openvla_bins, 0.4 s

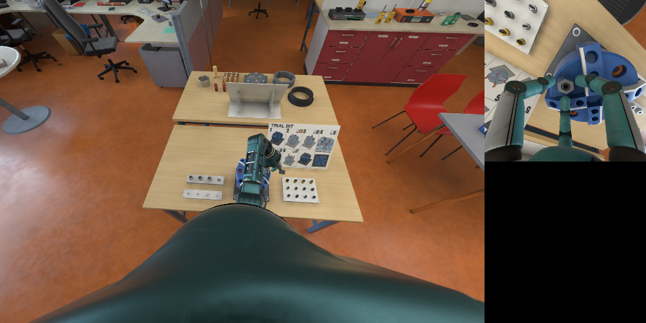R 133 44 863, 0 53 85, -100 0 0, 38, tips 0 -28 152, 24 14 153, -23 13 152. Camera 962, 0 -53 -85

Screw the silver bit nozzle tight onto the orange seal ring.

128 128 128 127 99 81 66 128 128 128 128 128 128 128 128 128
